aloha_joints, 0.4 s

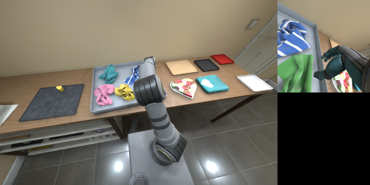R joints -40 32 -53 95 8 32 30, 574 -57 164, 0 1 -100, 80 -60 0, 45, tips 12 11 105, 18 68 105, 3 68 106. Torso joints 564. Base. Head -10 52. Camera 14 146 679, 61 -11 -79, -17 -98 0
[-0.704, 0.553, -0.923, 1.664, 0.145, 0.566, 0.528, 0.55, 0.012, 0.011, 0.105, 0.018, 0.068, 0.105, 0.003, 0.068, 0.106, 0.564, 0.000, 0.000, 0.000, -0.175, 0.907]

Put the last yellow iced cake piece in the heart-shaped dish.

[-0.929, 0.757, -1.013, 1.446, 0.129, 0.831, 0.932, 0.57, 0.012, 0.010, 0.105, 0.018, 0.069, 0.105, 0.004, 0.068, 0.106, 0.564, 0.000, 0.000, 0.000, -0.176, 0.906]
